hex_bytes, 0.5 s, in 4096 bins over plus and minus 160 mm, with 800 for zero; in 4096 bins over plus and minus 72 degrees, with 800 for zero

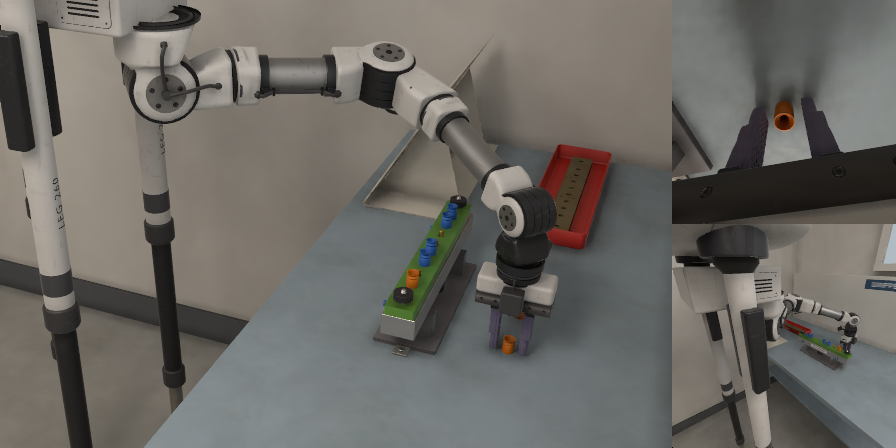R 286 780 1081, 1 100 0, 93 -1 -36, 34. Base. Camera 797, 1 47 88, 100 -3 0

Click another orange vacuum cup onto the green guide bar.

7F98007FF800800800FFF800800800
